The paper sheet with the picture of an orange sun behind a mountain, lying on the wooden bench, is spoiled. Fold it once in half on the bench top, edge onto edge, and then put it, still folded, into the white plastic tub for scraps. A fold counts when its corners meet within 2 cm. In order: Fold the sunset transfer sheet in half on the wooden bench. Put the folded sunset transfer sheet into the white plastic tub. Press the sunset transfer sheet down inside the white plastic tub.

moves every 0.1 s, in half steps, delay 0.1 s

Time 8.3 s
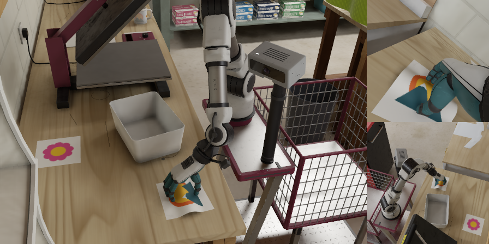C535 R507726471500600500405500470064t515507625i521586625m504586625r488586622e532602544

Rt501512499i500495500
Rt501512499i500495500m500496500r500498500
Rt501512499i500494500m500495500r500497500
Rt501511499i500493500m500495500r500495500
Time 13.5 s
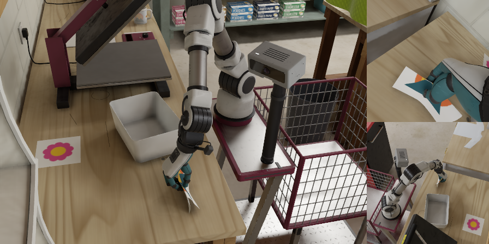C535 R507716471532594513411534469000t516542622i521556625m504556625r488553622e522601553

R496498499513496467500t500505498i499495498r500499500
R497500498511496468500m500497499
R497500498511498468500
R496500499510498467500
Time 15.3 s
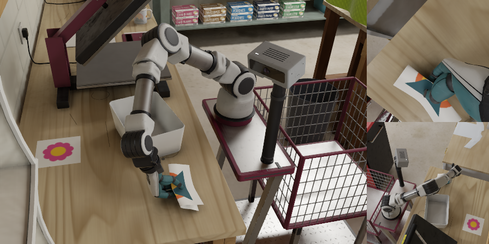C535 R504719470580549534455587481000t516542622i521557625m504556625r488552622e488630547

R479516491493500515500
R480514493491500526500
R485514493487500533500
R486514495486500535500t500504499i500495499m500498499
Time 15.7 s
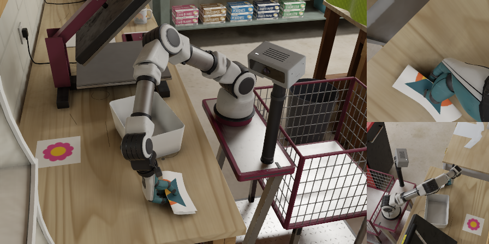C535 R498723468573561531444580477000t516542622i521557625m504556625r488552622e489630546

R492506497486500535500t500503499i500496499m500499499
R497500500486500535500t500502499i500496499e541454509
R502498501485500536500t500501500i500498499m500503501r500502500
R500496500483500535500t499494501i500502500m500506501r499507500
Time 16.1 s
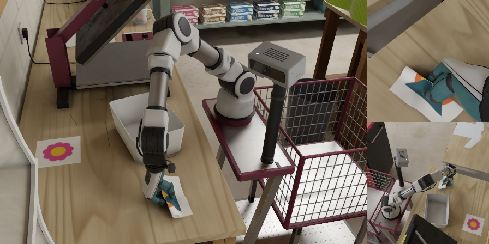C535 R496726467555580524426560469000t516541623i521557625m504554624r488552622e497620547

R500496500485500536500t499491501i500505500m500508501r500510500
R502496501486500535500t499489502i500507501m500508501r500510500
R503496500487500533500t500491501i500509501m500508501r500508500
R502498501487500530500t500493501i500511501m500509501r500506500
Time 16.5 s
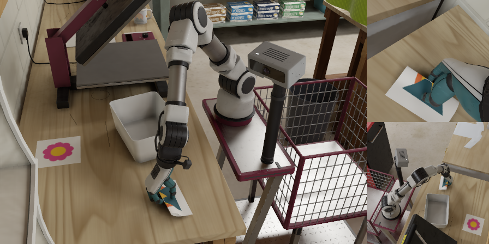C535 R495726466533594514414535464013t515532624i521559625m504561625r488562622e510610547

R500502500489500527500t500495500i500512501m500508501r500505500
R500504500492500524500t500496500i500513501m500509501r500504500
R500504500491500521500t500496500i501513501m500509501r500504500
R497506500493500520500t500495500i501515501m500511501r500505500
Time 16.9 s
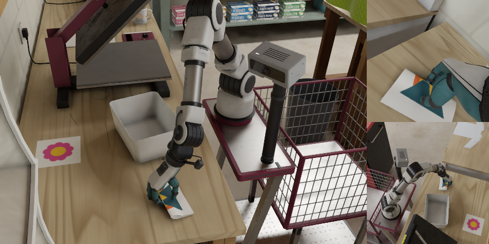C535 R494726466514599506409516462026t515526624i521567624m504568625r488568622e522605545

R497506500495502516500i501513501m500509500
R498506499495500514500t500494500i500514500m500510500r500505500
R497506500497500510500i500511500m500508500
R497504500498500509500t500498500i500507501m500504501r500502500
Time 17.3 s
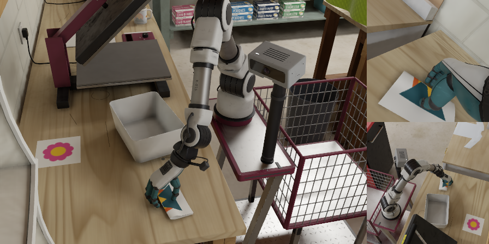C535 R493726465503600501408503461043t515521624i521579625m504578625r488574622e529604542

R500492500498500506500m500501501
R502482501499502504500t500503500i500496500m500497500r500497500
R503474502499502504500t500503500i500490500m500495500
R506474502t500505500i500489500m500489500r500495500
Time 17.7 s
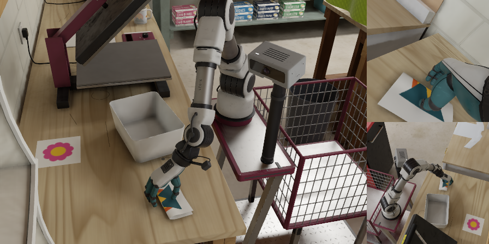C535 R493724465499600500408499461045t515520624i521582625m504580625r488574622e531603542

R508482503t500501500m500493500r500499500
R508490503t500505499i500499499m500499499
R508498503t500503500i500495500m500495500r500496500
R508502503t500503500i500495500r500494500
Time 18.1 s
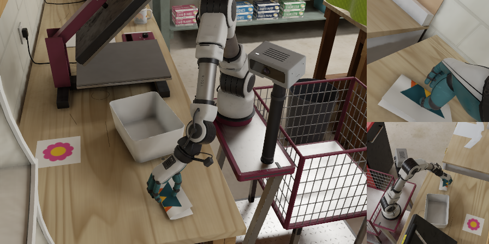C535 R494722466498600499408498462034t515524624i521573625m504573625r488572622e532601544

R506510502501500498500t500503500i500494500m500496500
R506516502501500496500t500504500i500495500m500495500r500496500
R504518501501500496500t500501500i500499500m500499500r500496500
R503518502501500496500t500505499i500497499m500498499
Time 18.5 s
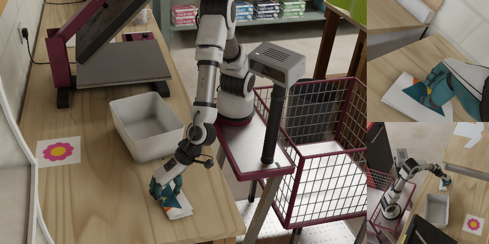C535 R495725466500600500408500462023t515528624i521566625m504567625r488565622e532602543

R502514501502500497500t500501500i500498500m500499500r500496500
R502510501502500497500t500503500i500497500
R502502501t500501500i500499500r500500499
R503496502500500500500t500497500i500503500m500503500r500506500
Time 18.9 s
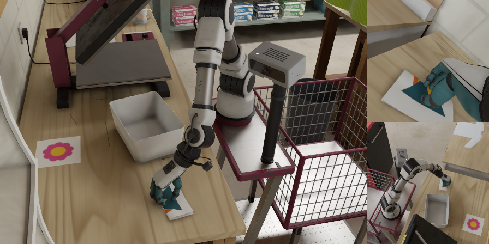C535 R495726466502600501408502462019t515530624i521565625m504565625r488561622e530603542

R497486500498500503500t500494500i500504500m500504500r500509500
R490474497499500504500t500492500i500506500m500506500r500509500
R480468493500502503500t500494500i500505500m500505500r500507500
R473466489499504502500t500494500i500505500m500505500r500506500
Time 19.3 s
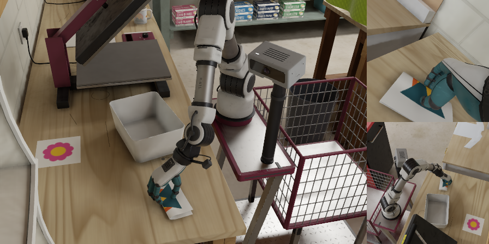C535 R493723465500600500408500462030t515524624i521569625m504570625r488570622e531603543

R468462486500508500500i500504500m500504500
R467458485500512500500t500494500i500505500m500505500r500505500
R471442488500520500500m500504500
R480430493500524500500
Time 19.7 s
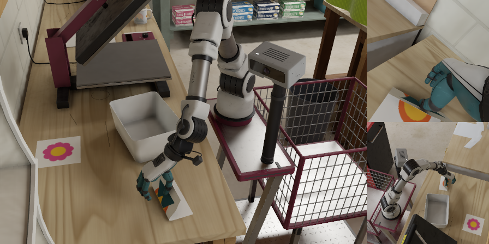C535 R486715462500600500405500469041t515519624i521575625m504575625r487576622e529602545

R492450497
R498480499500504500500
hold
R502498501
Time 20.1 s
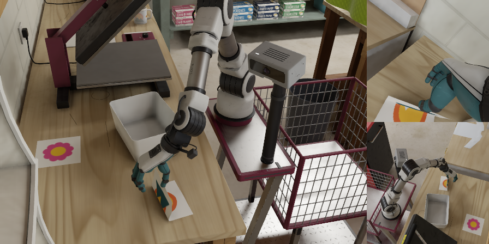C535 R484707461501600500403501478045t515517624i521577625m504577625r487577622e530601547

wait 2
R496496499499516502500t500498500i500503500m500502500r500503500
R487496498499532502500t500495500i500505500m500504500r500505500
R486496495500538500500m500504500e487522470
R488496496502538501500t500495500i500505500m500505500r500505500
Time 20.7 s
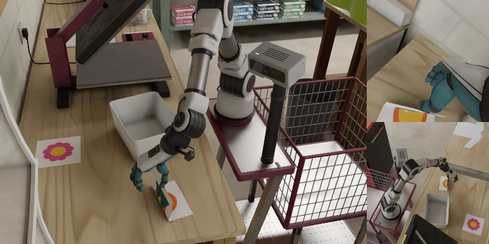C535 R482707461500600500401500489049t515515624i521579625m504579625r487580622e530602544

R490500500502538501500
R493502500500536500500t500496500i500504500m500505500r500504500
R494502501500536500500m500503500
R497502500502538501500t500495500i500504500m500504500r500504500
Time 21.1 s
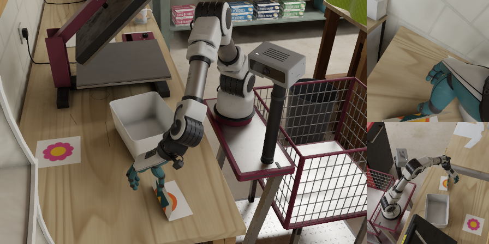C535 R480707460500600500401500517059t515510624i521584625m504584625r487585622e528607538

R500504500502538501500
R500506503502538501500t500495500i500505500m500504500r500504500
R499506504499536502500r500503500
R503508502500536500500t500496500i500504500m500505500r500505500
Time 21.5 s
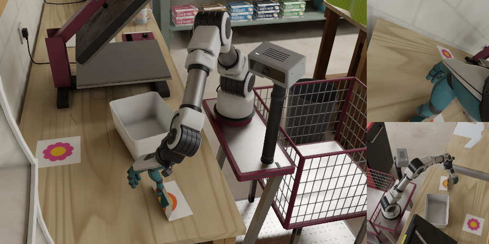C535 R479709461500600501410499544068t515505624i521588625m504588625r487589622e528612532

R503508502500538500500r500503500
R502510504502538501500t500496500i500504500m500504500r500504500
R505508504502536501500m500503500
R505510504500536500500t501496500i500504500m500504500r500504500
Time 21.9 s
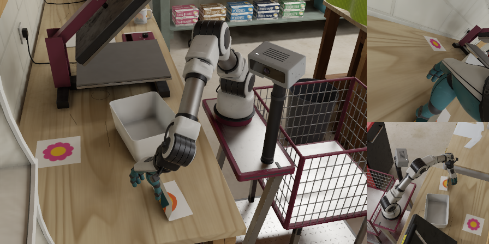C535 R479711461499600501426499567076t514501624i521592625m504593625r487593622e527617526

R505512504500538500500
R506512505500538500500t500496500i499504500m500504500r500504500e483530479
R509516504500538500500
R512516507500534500500
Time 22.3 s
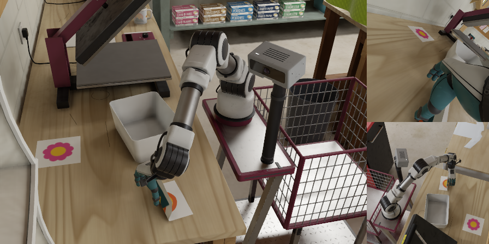C535 R480714462499600501448499585085t515497624i521597625m504597625r487597622e525623521

R526514509500522500500
R532508514
R533506515
R532508514
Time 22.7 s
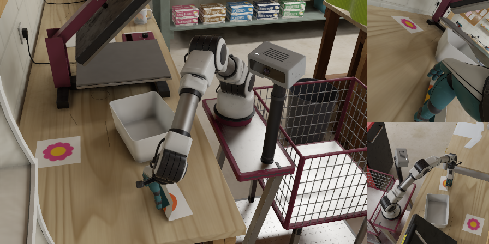C535 R484718463499600501463499593089t515495624i521599625m504599625r487599622e525625520

R527510511
R524514511
R523518510
R521522509
